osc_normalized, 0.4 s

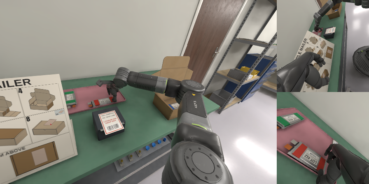R 515 -499 23, 0 0 -100, 89 -46 0, 30, tips 15 15 107, 16 79 108, 6 43 75, -10 40 66, -22 39 60. L 430 76 264, -5 17 -98, -25 95 17, 41, tips 15 -19 124, 24 -75 125, 7 -75 125, -10 -40 66, -21 -39 59. Base. Head -58 28. Camera 127 -80 460, 37 -75 -55, -84 -52 14

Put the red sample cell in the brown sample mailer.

[-0.001, -0.002, -0.075, 0.000, 0.000, 0.000, 0.44, 0.006, 0.013, -0.003, 0.003, -0.016, -0.006, 0.000, 0.000, 0.000, 0.000, 0.000, -0.008, 0.000, 0.000, 0.000, 0.000, 0.000, 0.000, 0.000, 0.000, 0.000, 0.14, 0.000, 0.000, 0.000, 0.000, 0.000, 0.000, 0.000, 0.000, 0.000, 0.000, 0.000, 0.000, 0.000, 0.000, 0.000, 0.000, 0.000, 0.000, 0.000, 0.000]
